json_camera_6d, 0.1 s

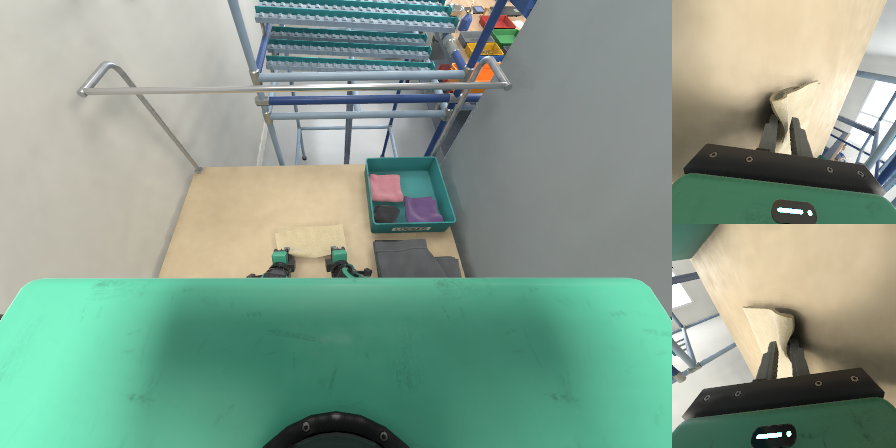R -8 107 859, -19 -34 92, 1 94 35, 18. L -187 111 854, -2 -34 94, -1 -94 -34, 18. Base. Head 0 62. Camera 832, 0 -47 -88
{"right": {"position": [-0.008, 0.107, 0.859], "rotation": [0.982, -0.078, 0.175, 0.013, 0.938, 0.347], "gripper": 0.018}, "left": {"position": [-0.187, 0.111, 0.854], "rotation": [-1.000, 0.018, -0.012, -0.012, -0.940, -0.342], "gripper": 0.018}, "base": [0.000, 0.000, 0.000], "head": [-0.001, 1.082]}

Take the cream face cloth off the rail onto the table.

{"right": {"position": [-0.009, 0.106, 0.858], "rotation": [0.981, -0.079, 0.175, 0.013, 0.939, 0.345], "gripper": 0.018}, "left": {"position": [-0.187, 0.109, 0.854], "rotation": [-1.000, 0.017, -0.012, -0.012, -0.940, -0.340], "gripper": 0.018}, "base": [0.000, 0.000, 0.000], "head": [-0.002, 1.082]}
